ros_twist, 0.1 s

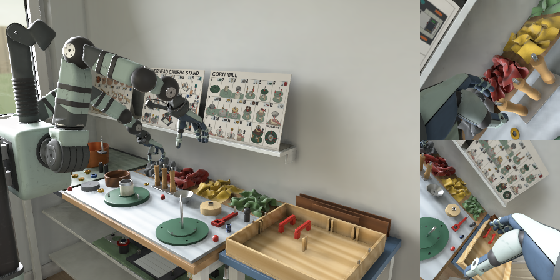R 368 -425 372, 0 0 -100, 100 0 0, 81, tips 13 -10 103, 18 89 104, 3 89 105, -11 90 102. L 622 77 144, 0 0 -100, -100 9 0, 46, tips 13 -10 105, 19 -69 105, 5 -69 105, -8 -34 55. Base. Camera -375 -1211 657, 70 66 -25, 68 -73 -1

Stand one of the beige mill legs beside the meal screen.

right_twist: {linear: {x: 0.000, y: 0.000, z: 0.000}, angular: {x: 0.00, y: 0.00, z: 0.00}}
right_gripper: {position: 0.081}
right_thumb: {thumb_x: 0.000, thumb_y: 0.000, thumb_z: 0.000}
right_index: {index_x: 0.000, index_y: 0.000, index_z: 0.000}
right_middle: {middle_x: 0.000, middle_y: 0.000, middle_z: 0.000}
right_ring: {ring_x: 0.000, ring_y: 0.000, ring_z: 0.000}
left_twist: {linear: {x: 0.008, y: 0.000, z: -0.027}, angular: {x: 0.00, y: 0.00, z: 0.00}}
left_gripper: {position: 0.046}
left_thumb: {thumb_x: 0.000, thumb_y: 0.000, thumb_z: 0.000}
left_index: {index_x: 0.000, index_y: 0.000, index_z: 0.000}
left_middle: {middle_x: 0.000, middle_y: 0.000, middle_z: 0.000}
left_ring: {ring_x: 0.000, ring_y: 0.000, ring_z: 0.000}
cmd_vel: {linear: {x: 0.000, y: 0.000}, angular: {z: 0.00}}
